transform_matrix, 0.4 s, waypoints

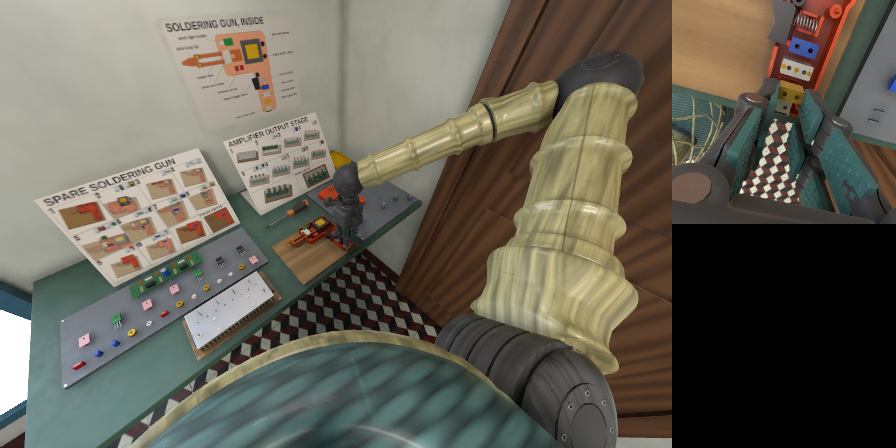R 543 -288 865, -1 -1 -100, 25 -97 1, 20. Base. Head -27 47. Camera 122 -36 1453, 61 -30 -73, -45 -89 0
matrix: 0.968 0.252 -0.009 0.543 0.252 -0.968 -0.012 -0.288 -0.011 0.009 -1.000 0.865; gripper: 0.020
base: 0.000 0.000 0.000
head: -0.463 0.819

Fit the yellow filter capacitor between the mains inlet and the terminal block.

matrix: 0.968 0.251 -0.007 0.543 0.251 -0.968 -0.007 -0.287 -0.008 0.005 -1.000 0.857; gripper: 0.014
head: -0.460 0.818
